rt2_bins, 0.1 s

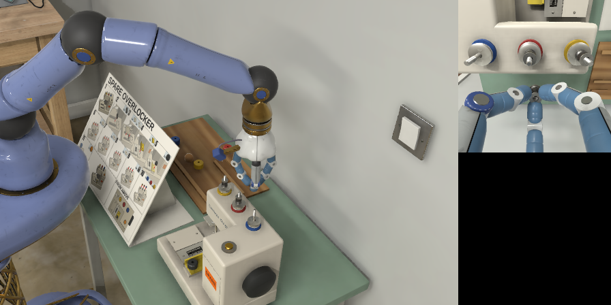R 398 -430 265, 3 -1 -100, 68 73 2, 10, tips 0 -13 146, 12 7 146, -10 6 145. Base. Camera -288 -1024 1037, 57 56 -61, 72 -69 4

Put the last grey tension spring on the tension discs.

0 117 117 136 129 129 128 255 128 128 128 128 128 128 128 128 129 128 128 128
